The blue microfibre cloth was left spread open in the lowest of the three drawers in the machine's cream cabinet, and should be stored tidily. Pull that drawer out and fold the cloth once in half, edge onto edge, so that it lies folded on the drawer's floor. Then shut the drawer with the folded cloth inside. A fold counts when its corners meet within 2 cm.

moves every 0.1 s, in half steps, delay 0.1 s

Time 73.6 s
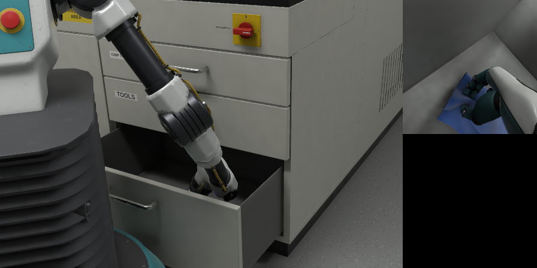C524 R475718571505600494406507533017t515528624i524561625m506561625r490540566l478539559e484610520

R492498503t500505500i500495500m500496500
R494498501499500496500t500505500i500495500m500496500
R494498501499500496500t500506500i500495500m500496500
R494498501499500494500t500506500i500495500m500496501
R492498503t500508499i500494499m500495500
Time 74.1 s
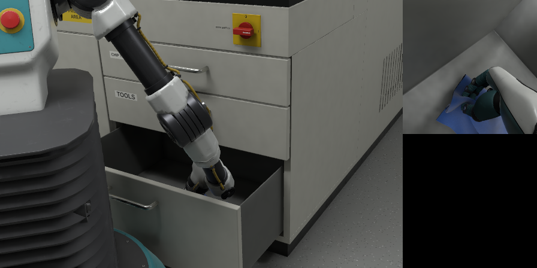C524 R473718571509599493406511532006t515533625i524553626m506555625r490540566l478539559e484610520

R492498503499500496500t500504499i500494499m500495500
R492498501499500496500m500494500
R494498501i499496499m500494500
Rt501515497i498497499m499497498r500500499
Rt501523494i497494498m499495496r500500497l501501498
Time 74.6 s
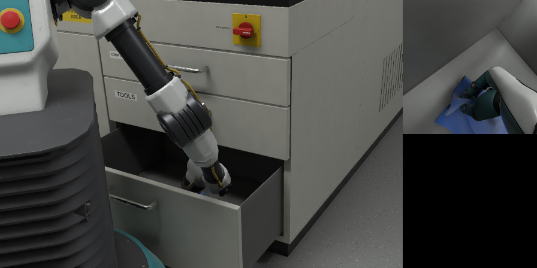C524 R472718572512599492406514532004t515530626i524549625m507550627r490540566l478539559e483610519

Rt502528491i497491496m499492494
Rr500500497l501501497
Rr500500497
Ri496490496r500500497l500500498
R500494500r500500497l500500498
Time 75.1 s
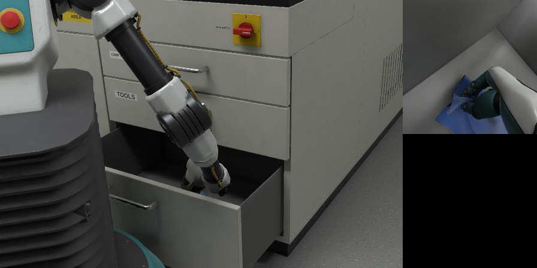C524 R472718572512599492406514532002t515534626i525550626m507551626r490540562l479540556e483610519

R502486500500502500500r500500497l500500498
R506476503l500501498
R508470503500502500500r500501497l500501498
R505468505500502500500l500501498
R504470503498502502500l500501498
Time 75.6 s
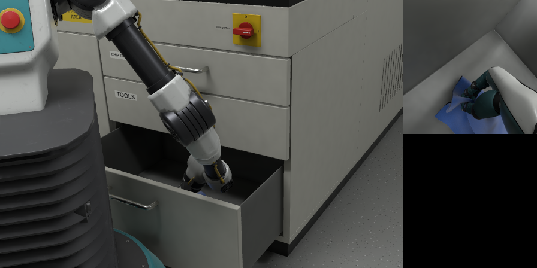C524 R473714572512599492407514533002t515534626i524550626m507551626r490541558l478541553e487608517

R504476503r500501499
R502486502
Rr500502499
R500496500
hold
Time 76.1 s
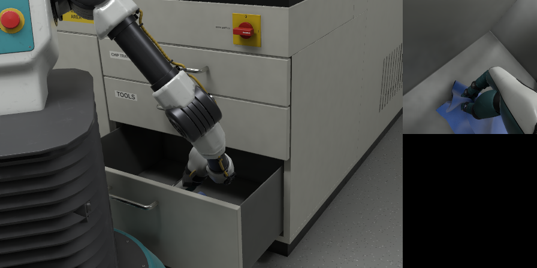C524 R473711573511599491407514534002t515534626i524550626m507551626r490543556l478542551e489606517

hold
R498504498
R496512497502500498500
R493520495502498498500
R492522497
R493520495
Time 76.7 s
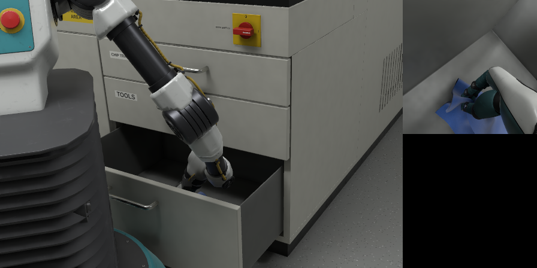C524 R472715572512599492407514533002t515534626i524550626m507551626r490543556l478542551e486608518

R495516495502498498500
R497510496
hold
R500498500
hold
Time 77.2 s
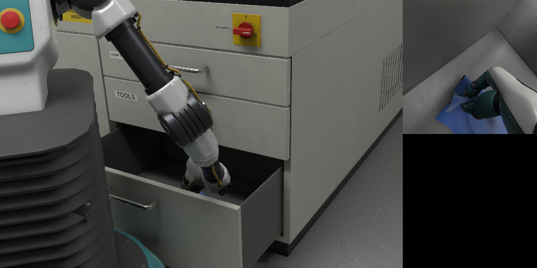C524 R472718572513599493407514533002t515534626i524550626m507551626r490543556l478542551e484610519

hold
Rt502523492i497491496m498492495
Rt501515495i499498499m499498498r500498502l500499501
Rt500502498i500510501m499508499r500498507l501498505
Rt500496499i500513501m500511500l501498507
Rt500494499i499512499m499510500r500499504l501499506
Ri499509498r500500502l500499504
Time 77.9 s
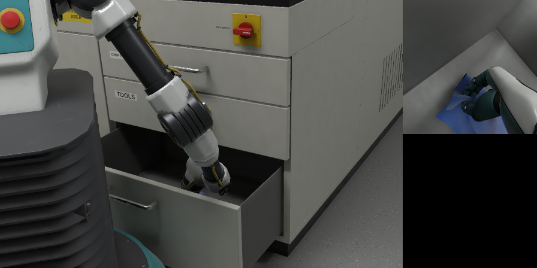C524 R472718572513599493407514533016t515532625i524562626m506562625r490541563l479539558e484610519

Rt500498500r500500502l500500502
Rm500501500l500500501
Rt500501500i500504500r500500502
Rt501506498i500500501m500498499
Rt501512497i500496500m500495498r500500498l500500497
Rt502516495i500492499m500492497l501500497
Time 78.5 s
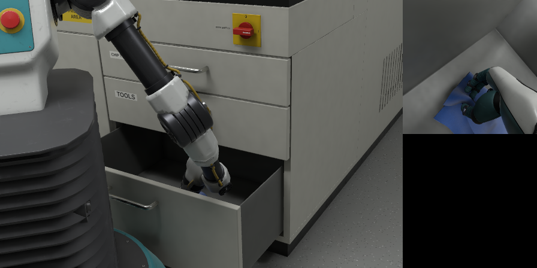C524 R472718572513599493407514533014t516535623i523567625m506562624r490541565l479539559e484610519

Rr500500497
Rt500505498i500497499m500497499r500500497l501501498
Rt500500501i499500500m500499500l501500498
Rt500498502i500502501m500500501r499500497l500500498
Rt499497502r499500497l500500498
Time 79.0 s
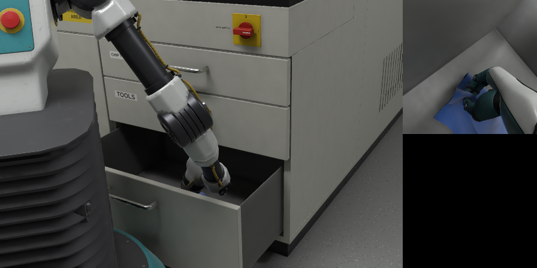C524 R472718572513599493407514533005t516541622i523563624m506559624r490540560l479539555e484610519

Rt499497501r500501498
Rr500501500l500501499
Rr500501501l500500501
Rt500499500r500500502l500500502
Rt500501500i500499500r500500503l500500503
Rt500506498i500497499m500497499r500500502l501500501
Rt501512496i500494498m500494498r500501499l501500499
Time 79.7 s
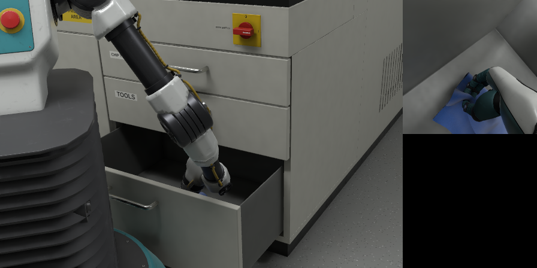C524 R472718572513599493407514533008t515538623i523563625m506559624r490541561l478540556e484610519

Rt501513495i499494498m500494498r500500497l500501498
Rr500500497l500500498
Rr500501497l500501498
Rl500501498
Rr499501498l500501498
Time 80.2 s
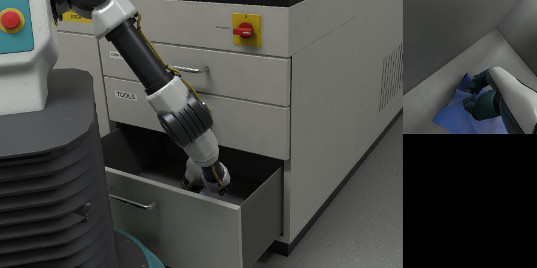C524 R472718572513599493407514533003t515541622i523560624m506557624r490542558l478541553e484610519

Rm499494498r499501498
hold
Ri500496499
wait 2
R502486502
R505476507t502511496
R507466509
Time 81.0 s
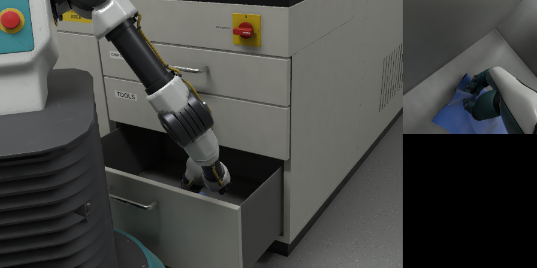C524 R472717572513599493407514533002t515541622i523559624m506557624r490543556l478542551e484610518

R505466509
R505468507500500502500
R505472507
R503482504
hold
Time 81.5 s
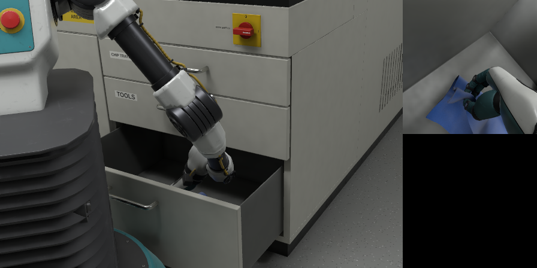C524 R473710574512599493406514533002t515541622i523560624m506557624r490543556l478542551e490605517

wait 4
R500498500
hold
hold
hold
R499488504500498500500
R501480506500496498500
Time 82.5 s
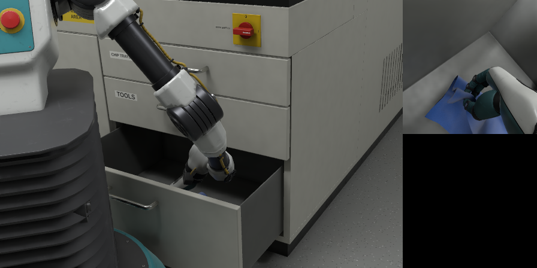C524 R473710574512599492406513533002t515541622i523560624m506557624r490543556l478542551e490605517

R505472509500494498500
R507474505500492500500
R512490498500490500500
R516510488500488500500
R514524484500490500500
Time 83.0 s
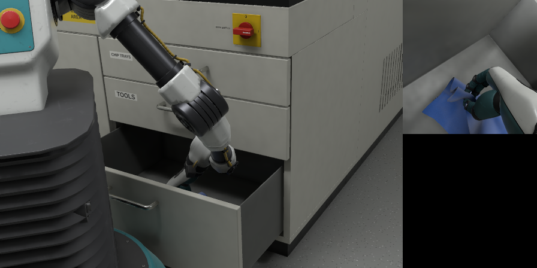C524 R475706575513599493405514527002t515541622i523560624m506557624r490543556l478542551e492604518

R510526483500492500500
R506524487
R503522490500496498500
R503518492
R501514490500496500500
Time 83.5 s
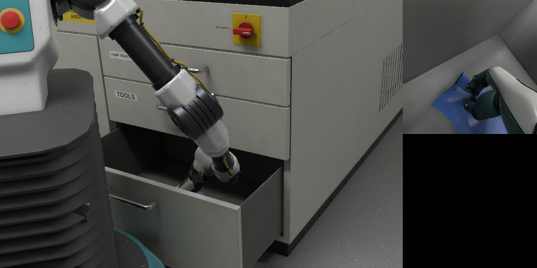C524 R477713572513599494403514521002t515541622i523560624m506557624r490543556l478542551e488607520

R501506494
hold
hold
hold
R499498496500504500500
R495500491500508500500
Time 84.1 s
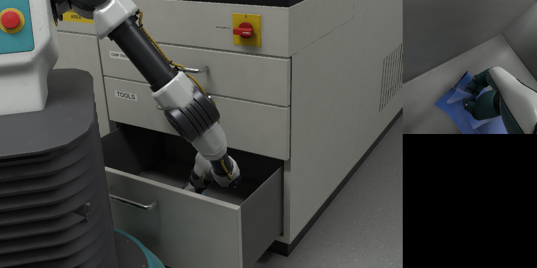C524 R478715571513599494403514520002t515541622i523560624m506557624r490543556l478542551e488608520

R494500487500508500500
R493500489500508500500
R497498492
hold
hold
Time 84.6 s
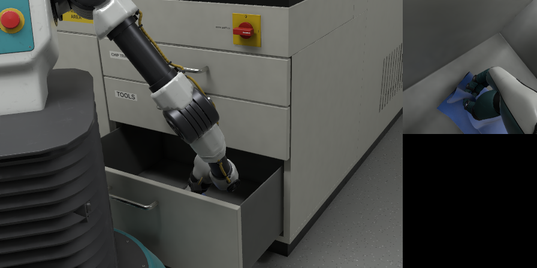C524 R477715569512599493404514526002t515541622i523560624m506557624r490543556l478542551e487607518

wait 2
Rt501503498i500501500m500500499r500499502l501499501
Rt500489501i500509501m501510500r500499504l501499504
Rt500479502i500514501m501517501r501497507l500499505
Rt499478502i500513501m501516501r500498507l500499504
Rt499486501m500509501r500499505
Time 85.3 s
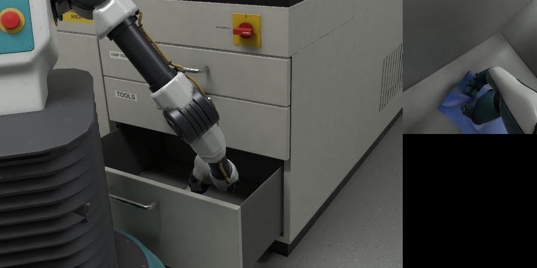C524 R477715569512599493404514526034t515523624i523573625m507572625r490540563l478540556e487607518

Rt500495500r500500502l500500502
Rr500500502
Rl500500502
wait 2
Rl501499501
R498496500
R498488500
R498480500
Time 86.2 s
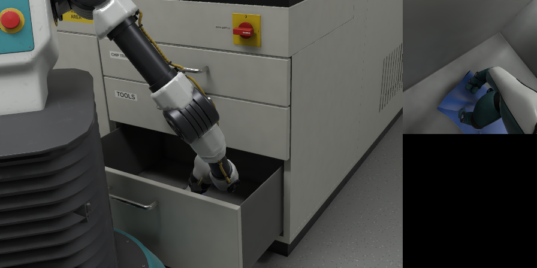C524 R477715569512599493404514526042t515518624i523575625m506575625r490540566l479539560e487607518

R500470500
R500464500
R504458501500500498500
R507452505
R517456512503500494500
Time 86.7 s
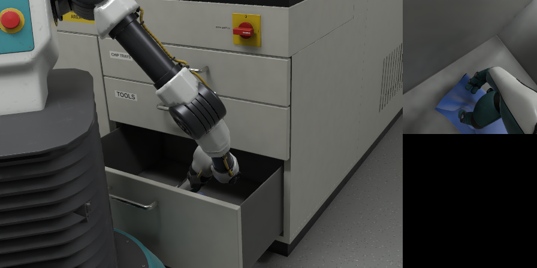C524 R477708569513599493404515526042t515518624i523575625m506575625r490540566l479539560e493602515

R524464517503502492500
R528474520503502492500
R526480518503502494500
R517488510503500496500
hold
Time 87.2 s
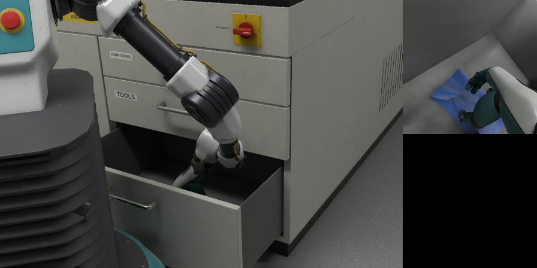C524 R483701573518598495406519527042t515518624i523575625m506575625r490540566l479539560e499597516

R500496500500500498500
hold
hold
hold
R503500504500508502500
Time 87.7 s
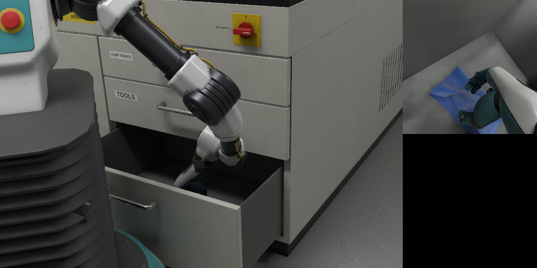C524 R483701574519598495406519527042t515518624i523575625m506575625r490540566l479539560e499597516

R507502509501518504500
R510504515503526508500
R512504516503528508500
R514506518503532508500
R516506518503534508500
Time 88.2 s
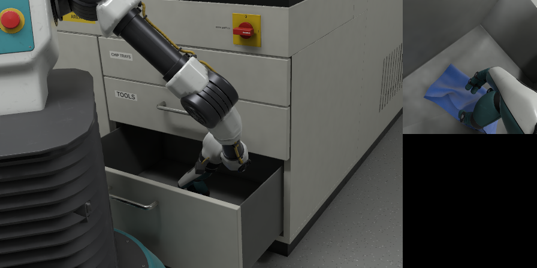C524 R485703577512599493412514545042t515518624i523575625m506575625r490540566l479539560e497598516

R517506520505538511500
R517508522505538511500
R515508522505538511500
R515508520505538509500
R517506520505538509500
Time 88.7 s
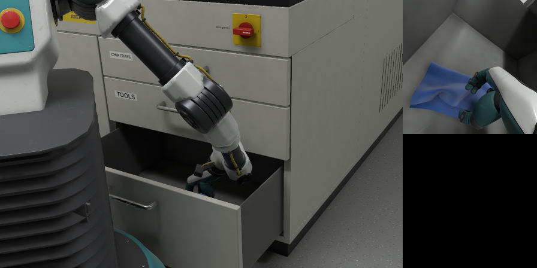C524 R489706582501600494429505571042t515518624i523575625m506575625r490540566l479539560e494602517

R515508520505538509500
R515508520505538511500
R516508518505538511500
R515506520505538511500
R517506520505538509500
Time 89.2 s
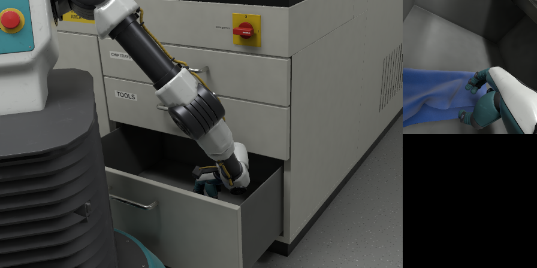C524 R493708588491600499455497589042t515518624i523575625m506575625r490540566l479539560e489606518

R517508520505538511500
R517508520505536511500
R515508520505536511500
R514508518505536509500
R514508518503532508500
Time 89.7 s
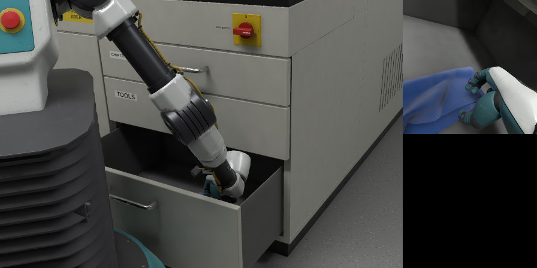C524 R496711593482598506484491598042t515518624i523575625m506575625r490540566l479539560e485609520

R512512514503528508500
R509518509501518506500
R503522504502510502500
R500516502
hold
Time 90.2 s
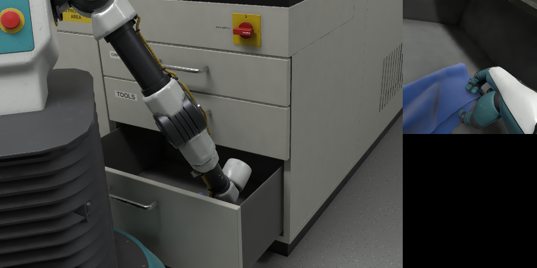C524 R498716595479597511499489599042t515518624i523575625m506575625r490540566l479539560e480613525

hold
hold
R498498500
R500500500
R500504500
R500504500
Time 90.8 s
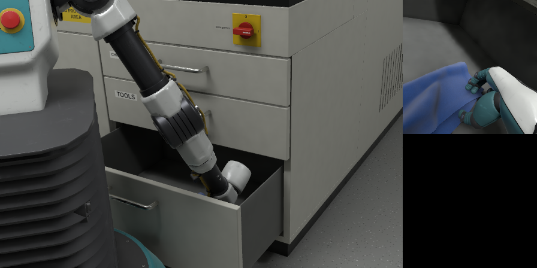C524 R498717595479597511499489599042t515518624i523575625m506575625r490540566l479539560e479614527

R498506498
R498506498
hold
R500500500
hold
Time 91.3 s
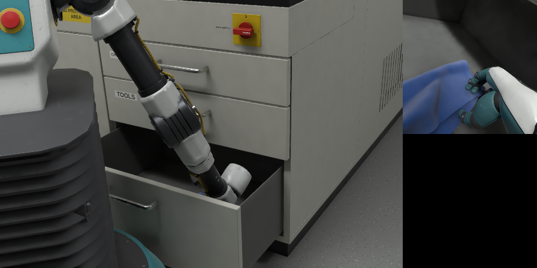C524 R498719595479597510499489599042t515519624i523575625m506575625r490540566l479539560e477615529

hold
hold
hold
Rt499500500
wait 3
Ri498508500m498506500
Rm498508501
Ri498508500m498508501
Ri499508500m499508501
